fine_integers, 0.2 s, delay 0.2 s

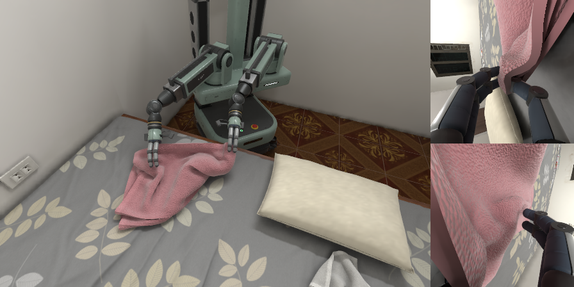R 452 -614 49, 77 -23 -59, 55 -21 81, 69, tips 0 -43 146, 12 42 147, -12 42 147. L 543 -303 102, 82 -47 -33, -29 16 -94, 0, tips 0 8 146, 12 -8 147, -12 -6 147. Camera 1068 -612 775, -63 28 -73, 39 92 1
45158,-61406,4875,18733,13309,7175,6854,0,-4343,14575,1151,4220,14684,-1152,4222,14684,54306,-30348,10201,-10972,18842,-13336,0,0,753,14557,1151,-825,14683,-1152,-641,14743

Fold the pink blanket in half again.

45134,-61430,4853,18727,13338,7166,7289,0,-4756,14475,1151,4285,14683,-1151,4286,14683,54370,-30222,9999,-11013,18851,-13274,0,0,-2157,12724,1152,1409,13534,-1151,1715,13449
